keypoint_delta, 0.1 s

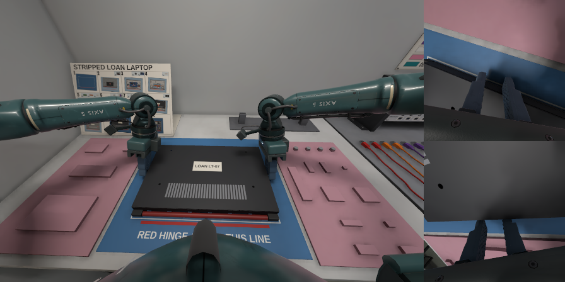R 188 376 276, 13 93 -34, 8 33 94, 23. L -219 375 289, -15 93 -32, -2 32 95, 25. Base. Head -2 41. Camera 404, 0 66 75, 100 0 0

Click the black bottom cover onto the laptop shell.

R492509500493501502492501502 L508509499508503504507500496 B500500500
